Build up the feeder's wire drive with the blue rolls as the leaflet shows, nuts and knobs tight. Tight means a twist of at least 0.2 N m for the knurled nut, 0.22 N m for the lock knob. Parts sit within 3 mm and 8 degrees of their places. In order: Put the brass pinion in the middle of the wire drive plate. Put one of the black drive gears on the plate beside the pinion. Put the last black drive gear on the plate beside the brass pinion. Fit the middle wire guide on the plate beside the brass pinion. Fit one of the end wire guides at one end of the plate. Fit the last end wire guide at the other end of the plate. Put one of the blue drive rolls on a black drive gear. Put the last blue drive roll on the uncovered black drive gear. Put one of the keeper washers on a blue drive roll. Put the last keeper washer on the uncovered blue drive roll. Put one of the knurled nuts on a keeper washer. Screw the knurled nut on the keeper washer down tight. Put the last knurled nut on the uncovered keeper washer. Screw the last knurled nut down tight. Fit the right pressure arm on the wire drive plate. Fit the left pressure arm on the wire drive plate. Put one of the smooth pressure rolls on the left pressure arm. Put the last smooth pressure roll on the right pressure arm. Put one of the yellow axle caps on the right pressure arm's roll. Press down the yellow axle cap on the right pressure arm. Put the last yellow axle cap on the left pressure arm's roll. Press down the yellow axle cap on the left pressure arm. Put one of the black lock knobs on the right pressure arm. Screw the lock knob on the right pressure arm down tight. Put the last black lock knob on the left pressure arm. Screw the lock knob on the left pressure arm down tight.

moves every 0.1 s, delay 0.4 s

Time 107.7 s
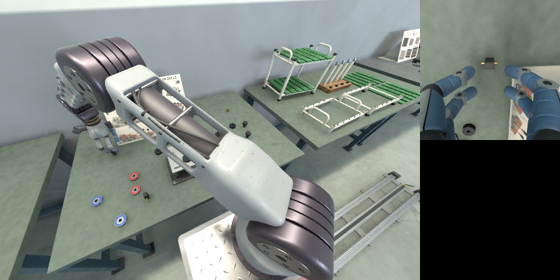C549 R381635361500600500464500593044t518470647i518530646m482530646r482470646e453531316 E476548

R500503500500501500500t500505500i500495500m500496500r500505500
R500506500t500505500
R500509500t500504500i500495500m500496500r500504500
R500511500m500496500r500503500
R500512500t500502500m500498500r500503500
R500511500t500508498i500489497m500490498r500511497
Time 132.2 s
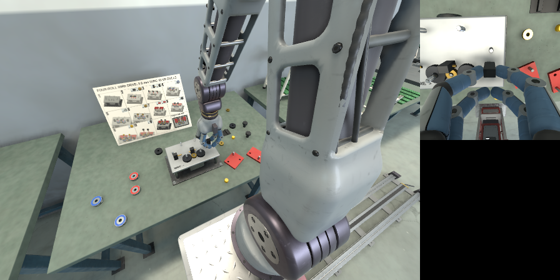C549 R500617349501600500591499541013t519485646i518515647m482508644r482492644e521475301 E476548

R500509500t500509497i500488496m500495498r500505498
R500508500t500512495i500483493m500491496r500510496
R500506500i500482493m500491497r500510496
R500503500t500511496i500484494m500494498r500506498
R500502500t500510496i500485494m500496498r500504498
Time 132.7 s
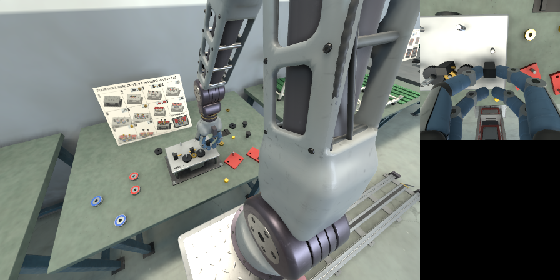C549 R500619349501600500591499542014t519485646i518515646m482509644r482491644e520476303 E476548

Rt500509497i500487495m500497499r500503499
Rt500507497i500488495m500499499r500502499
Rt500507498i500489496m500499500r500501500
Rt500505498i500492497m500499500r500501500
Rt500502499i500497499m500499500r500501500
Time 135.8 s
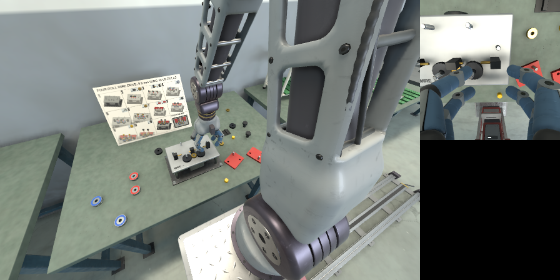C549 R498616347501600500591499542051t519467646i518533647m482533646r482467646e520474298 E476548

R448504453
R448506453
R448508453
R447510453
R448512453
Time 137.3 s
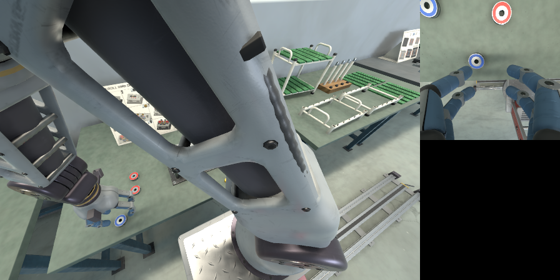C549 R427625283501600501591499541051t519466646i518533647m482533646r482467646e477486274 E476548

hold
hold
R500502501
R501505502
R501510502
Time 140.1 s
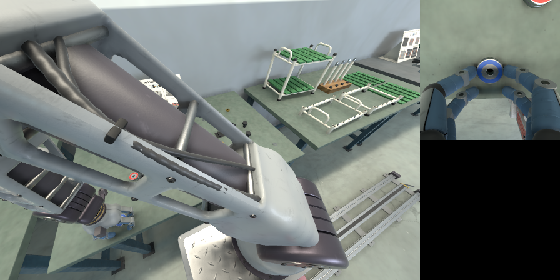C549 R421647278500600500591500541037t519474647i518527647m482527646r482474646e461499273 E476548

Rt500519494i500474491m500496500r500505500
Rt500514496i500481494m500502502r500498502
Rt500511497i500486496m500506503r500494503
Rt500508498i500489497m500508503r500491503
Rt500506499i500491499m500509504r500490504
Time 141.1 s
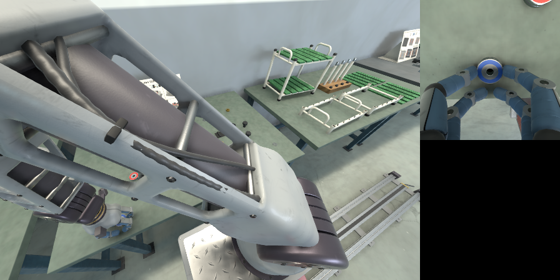C549 R421647278500600500591500541034t518475647i518525646m482514644r482486644e461499273 E476548

R514475514500501500500i500496499m500502500r500498500
R525469525500503500500t500504499i500494499m500499500r500500499
R533466534500505500500t500505499i500492498m500498499r500502499
R540466540500506500500t500507498i500490497m500495499r500505499
R543468542501507499500i500489497
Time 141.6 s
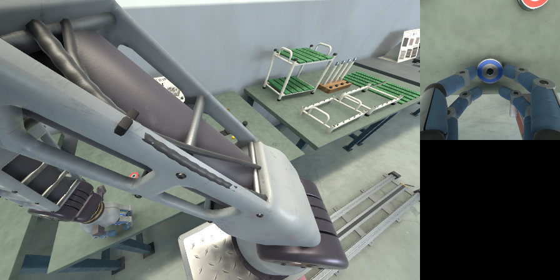C549 R421643279500600500591500541035t518475647i518526647m482522646r482479646e465496274 E476548

R545470543501507499500i500491497
R545472544501507499500t500506499i500493498m500501500r500499500
R546474546500507500500t500505499i500494499m500503501r500497501
R546476546500507500500t500504499i500495499m500504501r500496501
R547479546501507499500t500503499i500496499
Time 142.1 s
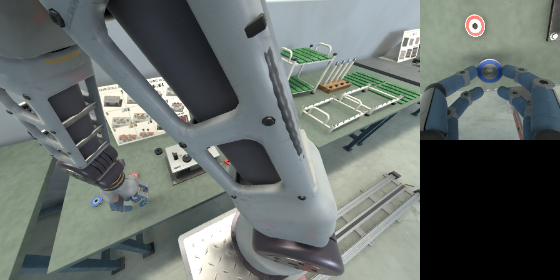C549 R438627295500600500594500534034t518475647i518525647m482519645r482482645e485483281 E476548

R547482546501506499500m500503500r500497500
R543489543501505499500i500496499
R536497536501504499500i500495499m500501500r500499500
R525506525t500506498i500490497m500496499r500504499
R513512514t500508498i500488497m500493498r500507498
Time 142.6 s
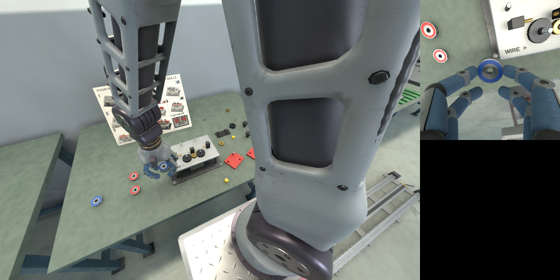C549 R461614317499600500598501522035t518475647i518526647m482521646r482480646e507474286 E476548

R505512506i500487497
Ri500489497
Rt500506499i500492498m500501501r500499501
Rt500505499i500493499m500503502r500497502
R499500500t500504499i500495499m500504502r500495502
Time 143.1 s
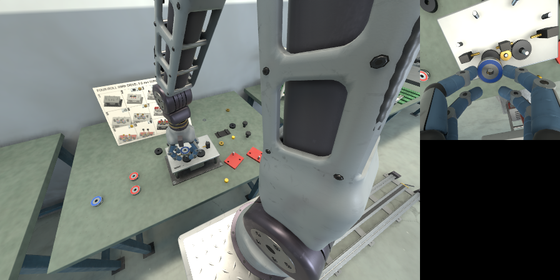C549 R476613332500600500599500516034t518475647i518526647m482521645r482480645e513474291 E476548

Rm500504501
Rt500503499i500496499m500504500r500496500
Rr500497500
R500500500i500497499m500502500
R500501500i500496499
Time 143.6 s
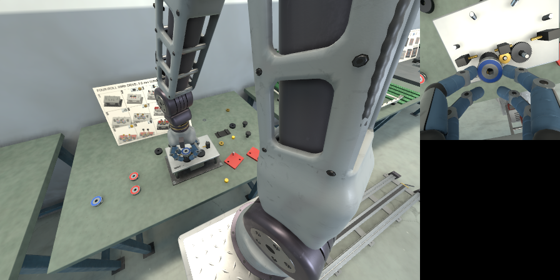C549 R477615333500600500599500516035t518475647i518526647m482519646r482482645e512474293 E476548

R499503500t500505499i500492498m500497500r500503500
R500505500500498500500t500507498i500489497m500495499r500505499
R501506500500493500500m500495499r500505499
R502507500500489500500t500506498i500492498m500498499r500502499
R502508500500487500500t500504499i500494499m500501500r500499500
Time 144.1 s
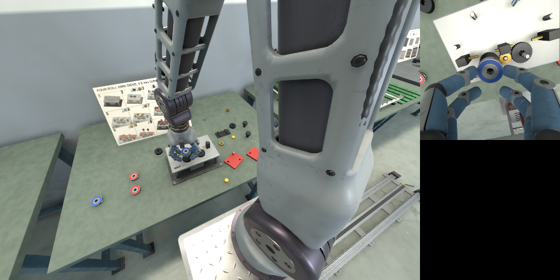C549 R476615333500600500599500516035t518475647i518527647m482523646r482478646e512475293 E476548

R502509501500487500500i500495499m500503501r500497501
R502510501500488500500t500503499m500504501r500497501
R501510501500491500500i500496499r500497501
R500509500500495500500m500503500
R500506500i500495499m500501500r500499500
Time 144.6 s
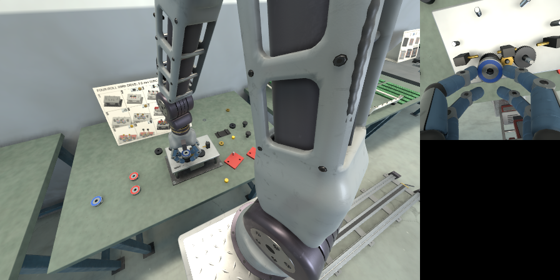C549 R477619333500600500596500529034t518475647i518526647m482519645r482482645e510476295 E476548

R500504500t500505499i500492498m500498499r500502499
R500503500t500506499i500490498m500495499r500505499
Rt500507498i500489497m500494499r500505499
Ri500490497m500497499
Rt500505499i500492498m500501500r500499500
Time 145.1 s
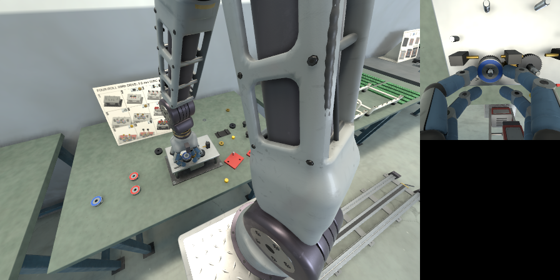C549 R477623333500600500591500541035t518475647i518526647m482523646r482478646e507478299 E476548

Rt500504499i500494499m500503501r500497501
Rt500503499i500496499
Rt500501500i500498500m500499500r500501500
Rt500500499i500499500m500498499
Rt500499500i500501500m500499499r500501499
hold
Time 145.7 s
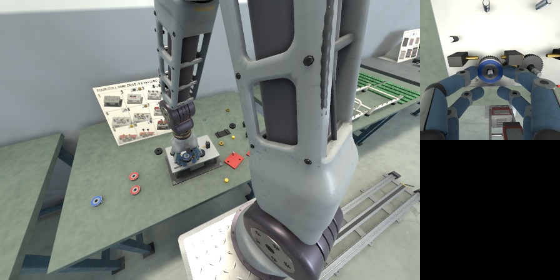C549 R477624333500600500591500541034t518476647i518526647m482519645r482482645e507478299 E476548

Rt500499500i500501500m500502500r500498500
Rt500497500i500504500m500503500r500496500
Rt500494500i500508500m500509501r500490501
Rt500493500i500511500m500512501r500487501
Rt500496500i500512500m500510502r500489501
Ri500512500m500507501
Ri500512501
Ri500512501
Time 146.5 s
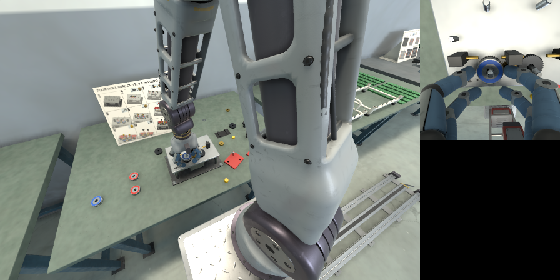C549 R477624333500600500591500541041t518471647i518528646m482522645r482478645e507478299 E476548

Ri500511501
R501500500i500504501
Ri500496500
R500497500i500495500
R500491500i500494500
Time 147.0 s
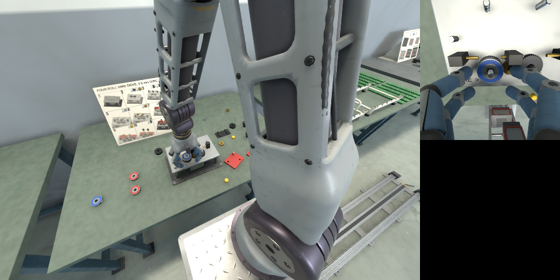C549 R477624333500600500591500541057t518467647i518540646m482533646r482467646e507478299 E476548

R499483500i500495500
R493478497
R483478493
R466484486
R452492479
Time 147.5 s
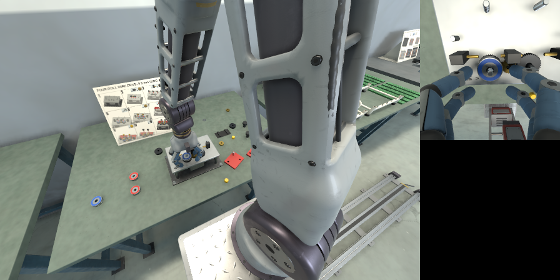C549 R477623333500600500591500541054t518467647i518537646m482533646r482467646e508477298 E476548

R440499474
R436503472
R433507472
R433510471
R433512471
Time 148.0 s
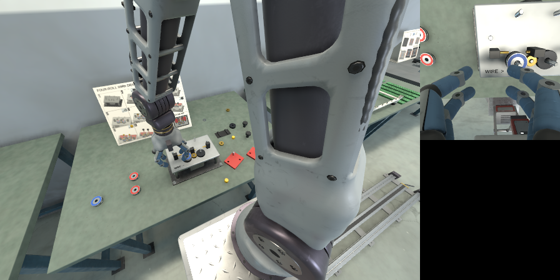C549 R463614327500600501591499541051t518467647i518534646m482533646r482467646e508475291 E476548

R434514471
R435516472
R435518472
R436520473
R438522473
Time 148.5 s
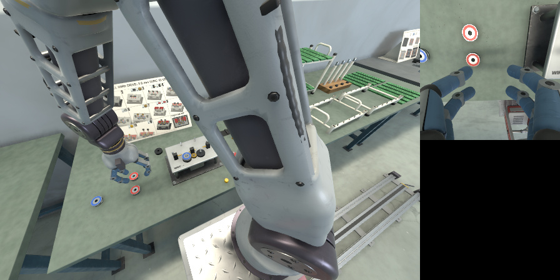C549 R430618312501600501591499541051t518467647i518534646m482533646r482467646e488482288 E476548

R447523477
R458524482
R474522490
R487519495
R496510499
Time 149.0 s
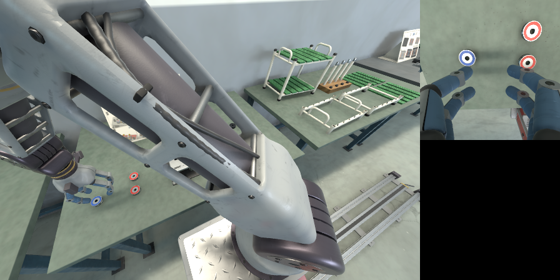C549 R401627300501600501591499541051t518467647i518534646m482533646r482467646e465497283 E476548

R499504500
hold
hold
R501502500
R501505501
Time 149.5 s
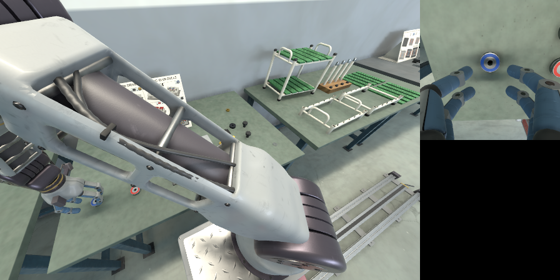C549 R388636295501600501591499541051t518467647i518534646m482533646r482467646e455508281 E476548

R501510501
R501513501
R501515500
R500515500
R500514500
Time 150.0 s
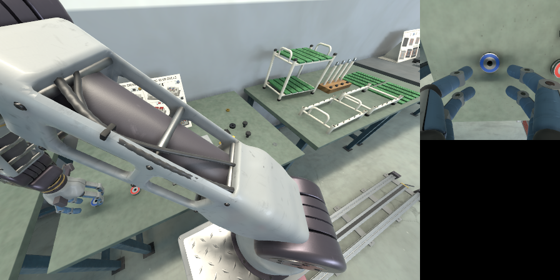C549 R389638295500600501591500541051t518467647i518534646m482533646r482467646e455508282 E476548

R500512500
R500509500
R500506500
R500504500
hold
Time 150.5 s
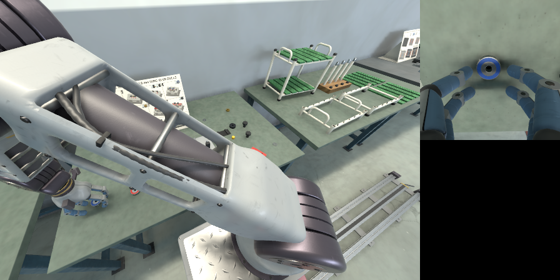C549 R389645295500600501591499541051t518467647i518534646m482533646r482467646e452512282 E476548

hold
R500500500
hold
hold
R500501500t500504500i500497500m500497500r500503500
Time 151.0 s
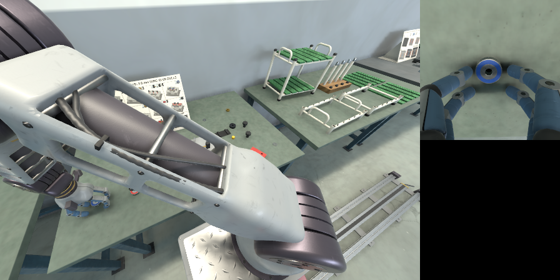C549 R389647295500600501591499541051t518467647i518534646m482533646r482467646e450514283 E476548

Rt500505500i500493500m500496500r500504500
Rt500505500i500495500
Rt500505500i500495500m500496500r500504500
Rt500505500i500495500m500496500r500504500
Rt501500500m500496500r500504500
Rt500499500i500499500m500496500r500504500
Rm500496501
Rt500508498i500491498m500493498r500507498
Rt500518494i500476492m500479493r500521493
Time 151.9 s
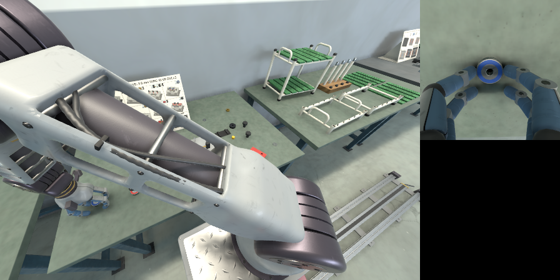C549 R389647295500600501591499541037t518474647i518527647m482530646r482473646e450514283 E476548

Rt500526489i500465484m500468485r500531485
Rt500521492i500469487m500479491r500520491
Rt500515495i500477492m500498500r500501500
Rt500510497i500483495m500506503r500494503
Rt500507498i500488497m500509504r500490504
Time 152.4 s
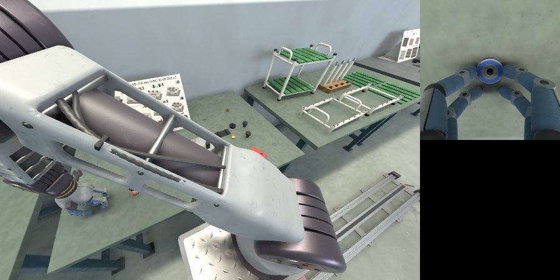C549 R389647295500600501591499541034t518476646i518525646m482519644r482483644e450514283 E476548

Rt500506499i500491498m500511504r500489504
Rt500504499i500494499m500510503r500490504
Ri500495499m500508502r500493502
R500500500m500504501
R500499500t500507498i500491497m500498499r500502499
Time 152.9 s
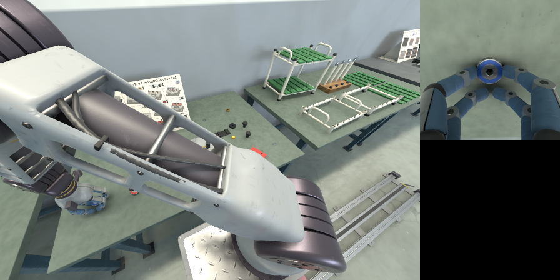C549 R389647295500600501591499541034t518475646i518525646m482513643r482488642e450514283 E476548

R500494500t500510497i500487496m500493498r500507498
R501487501t500512496i500484495m500491497r500509497
R509477504t500511497
R521469510500499500500t500512497i500484496m500496499r500503499
R536464516500498500500t500510498i500487497m500501501r500499501
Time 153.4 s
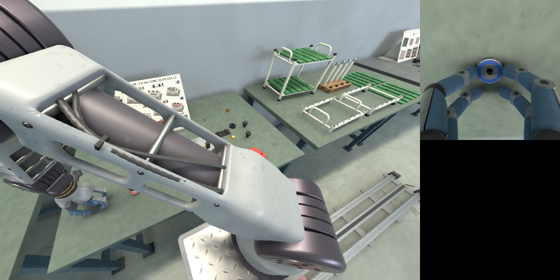C549 R389647295500600501591499541034t518475646i518525646m482521645r482481645e450514283 E476548

R548465521500496500500t500508498i500489498m500504502r500496502
R556467524500495500500t500506498i500491498m500507502r500494502
R560471527500495499500t500504499i500493498m500507502r500493502
R562475527500495499500i500494499m500506502r500494502
R563478528500495499500t500503500i500495499m500505502r500495502
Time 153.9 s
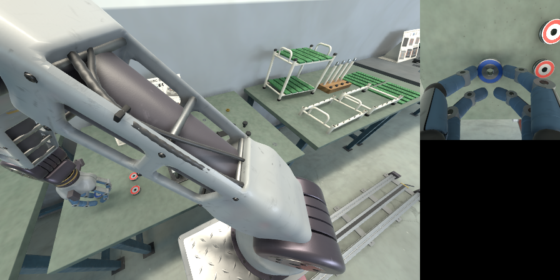C549 R399634299500600500590500543034t518476647i518526646m482513643r482488643e459503284 E476548

R564479528500495499500m500503501r500497501
R563481528500495499500t500504499
R564483528500495499500i500495499m500501500r500499500
R564485529501494499500t500503499i500496499m500502500r500499500
R565486529501494499500r500498500
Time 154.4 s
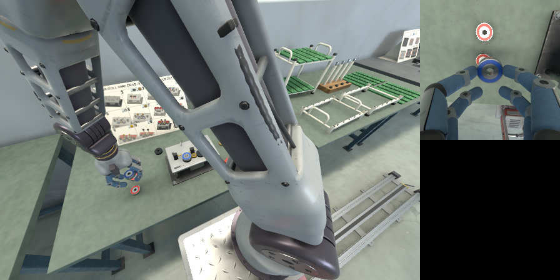C549 R426622311500600500587500550035t518475647i518526647m482521646r482480646e482486288 E476548

R565488529501495499500r500499500
R566491529500496499500t500504499i500493499m500498500r500502500
R565494529500496499500t500506499i500490498m500495499r500505499
R559498527501496499500t500507498i500490497m500494498
R549503523501497499500t500506498i500492498m500497499r500502499
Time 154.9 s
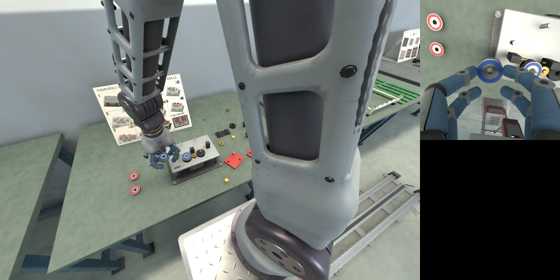C549 R461613327500600500581500559035t518475647i518526647m482524646r482478646e505476290 E476548

R535509516t500505498i500494498m500501500r500499500
R519513509t500504499i500495499m500503501r500497501
R508512504t500503499i500496499m500504501r500497501
R502507501i500495499m500502501
hold
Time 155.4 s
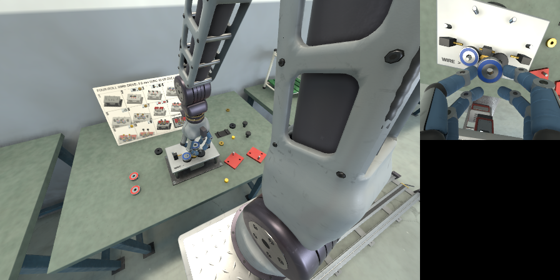C549 R490612339499600500577501563034t518475647i518526647m482520645r482482645e520472291 E476548

Rt500505499i500492498m500498500r500502500
Rt500506499i500491498m500497499r500503499
Rt500507499i500490498m500496499r500504499
R499500500t500506499i500492498m500499500r500501500
R499501500t500505498i500494498m500501500r500499500
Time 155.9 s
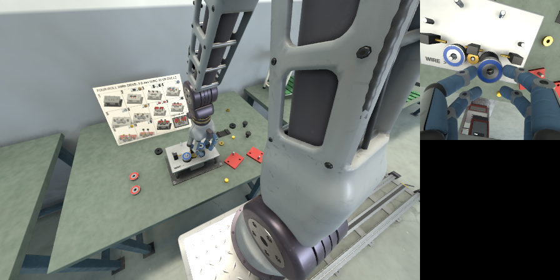C549 R493615340500600500577500563035t518475647i518526647m482523646r482479646e519474295 E476548

R499502499t500504499i500495499m500503501r500497501
R499503499500501500500t500503499r500497501
R499505499500505500500i500495499m500503501r500497501
R499507499500509500500i500496499
R498508499500512500500t500503499m500502500r500498500
R498509499500512500500
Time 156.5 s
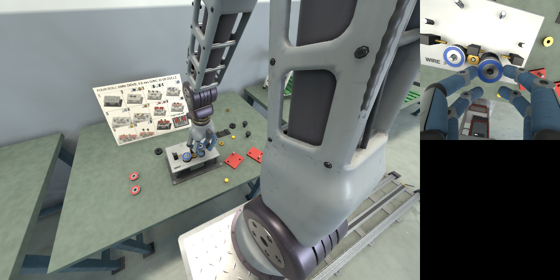C549 R493616340500600500577500563035t518475647i518526647m482521646r482481645e519474295 E476548

R498510500500512500500
R499510499500512500500t500504499i500493498m500499499r500501499
R499509500t500506499i500491498m500496499r500504499
R499507499500503501500t500507498i500489497m500495498r500506498
R499506500m500495499
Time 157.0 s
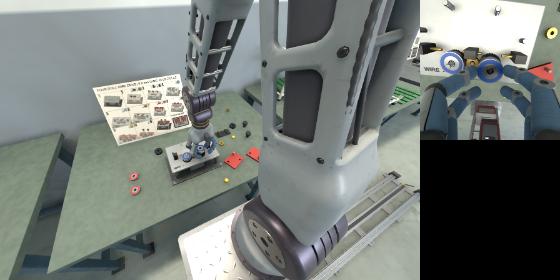C549 R492619340500600500586500551035t518475647i518527647m482524646r482477646e517475298 E476548

R500503500t500506499i500491498m500498500r500502500
Rt500504499i500493498m500501501r500498501
Rt500503499i500494499m500503501r500497501
R500501500i500495499m500504501r500496501
hold
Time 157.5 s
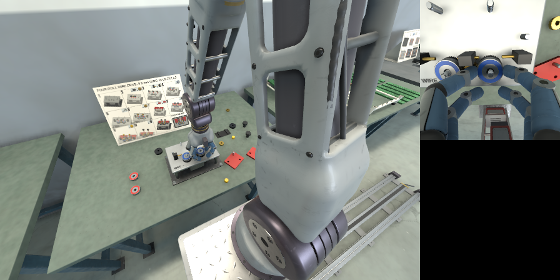C549 R492623339500600500591500541034t518476647i518526647m482520645r482481645e514477302 E476548

Rt500502500i500496499
Rt500501500i500498500
Rt500500501i500499500m500499500r500501500
Rt500499500i500501500
Rm500500499r500500499
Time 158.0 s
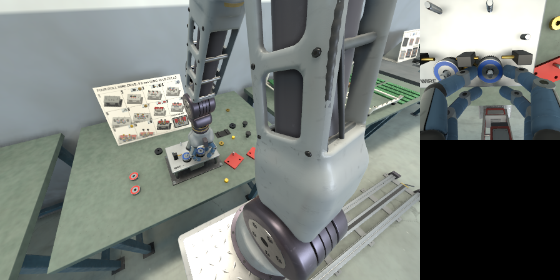C549 R492624340500600500591500541035t518475647i518527647m482523646r482478646e514477302 E476548

R500501500500500499500t500498500i500501500m500501500r500499500
Rt500497500i500501500m500502500r500498500
Rt500493500i500504500m500506500r500494500
Rt500492500m500506501r500492501
Rt500491501i500502500m500505501
Rt500491501m500503501r500496501
Rt500491501m500502500r500498500
Rt500490501
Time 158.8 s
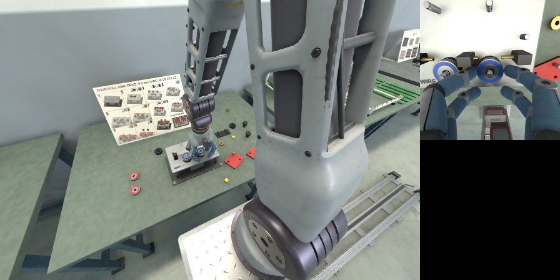C549 R492624340500600500591500541039t518474646i518530647m482526646r482476646e514477302 E476548

Rt500489501r500499500
Rt500489502
R499499499t500488502
R499498499
R499494499t500490502
R500486500t500501500
R500479500t500503500
R500477500t500506499
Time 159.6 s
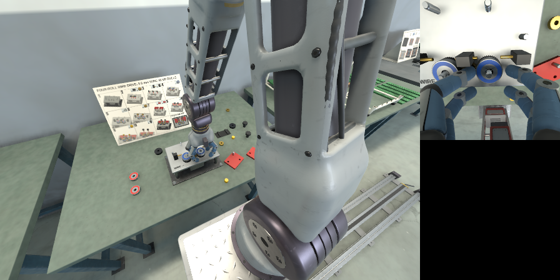C549 R492624340500600500591500541045t518470646i518531647m482530646r482470646e514477302 E476548

R500483500
R500491500t500503499
R500498501t500502500
hold
hold
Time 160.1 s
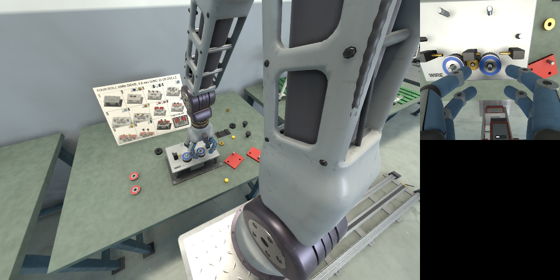C549 R492618339500600500591500541050t518465647i518531647m482530646r482470646e518474296 E476548

hold
Rt500494502i500506501m500506502r500493502
Rt500481504i500520503m500520504r500479504
Rt500468502i500534501m500534502r500466502
Rt500464498i500535498m500536498r500465498
Rt500477496i500524496r500476496
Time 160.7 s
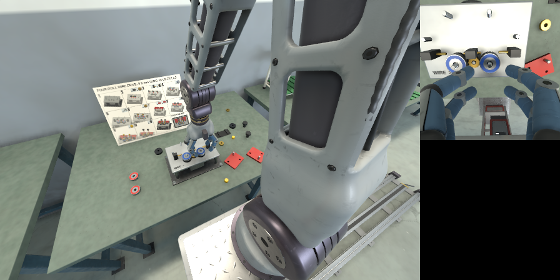C549 R492614340500600500591500541045t518470646i518531647m482530646r482470646e519473294 E476548

Rt500488497m500512497
Ri500504499
Rt500499500
Rt500502500i500499500m500500499r500500499
R500499502t500510500i500495500m500496500r500504500
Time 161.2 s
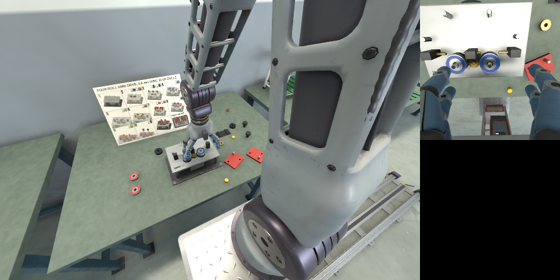C549 R492614340500600500591500541124t518429648i518570648m482570648r482430648e519473294 E476548

R500498505t500512500i500492500m500493500r500507500
R500496509t500511500i500490500m500491500r500509500
R500495514t500507500i500490500m500490500r500510500
R501494520t500505500i500490500m500490500r500511500
R501495525t500504500i500490500m500489500r500511500
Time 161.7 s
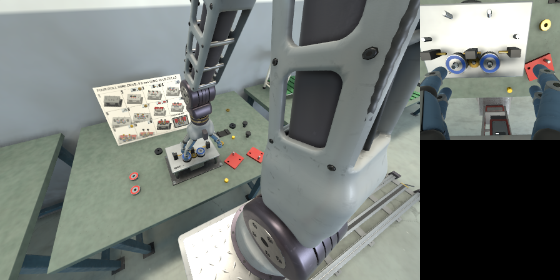C549 R492614340500600500591500541126t518428647i518573647m482573647r482427646e519473294 E476548

R501496530t500504500i500489500m500489500r500511500
R500497535t500505500i500489500m500489500r500511500
R501499539t500507499i500489496m500489497r500511496
R501502540t500507500i500489492m500489493r500511492
R501505541t500508499i500489488m500489489r500511488
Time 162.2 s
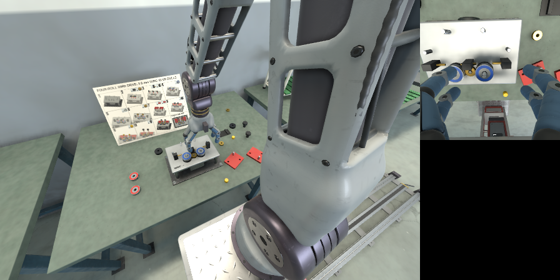C549 R492612346500600500591500541099t518443647i518557647m482558647r482442647e519474297 E476548

R500506540t500508496i500490488m500490487r500510488
R500508540t500509492i500490491m500491490r500510491
R501509540t500509489i500490496m500491495r500510496
R501510540t500509488i500497498m500497498r500503498
R501511539t500509492i500497500m500496500r500503500
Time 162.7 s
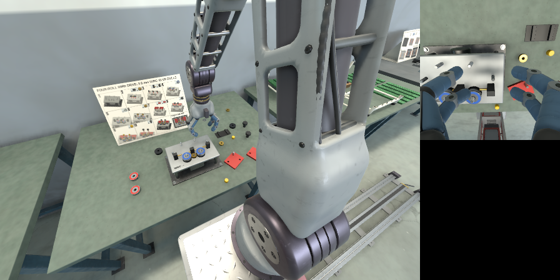C549 R492612364500600500591500541071t518452647i518539641m482540642r482461641e517479309 E476548

R501513538t500508496i500498500m500496500r500502500
R501515538t500507499m500497500
R501515538t500498503i500494498m500495498r500506498
R500516537t500501500i500499500m500499500r500501500
R500517537t500503499
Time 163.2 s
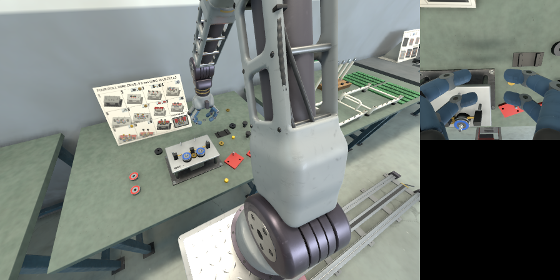C549 R493617387500600500591500541041t518469632i518526631m482527631r482473630e515487323 E476548

R501519536t500504498
R501520535
R501521532
R500521529
R501520523
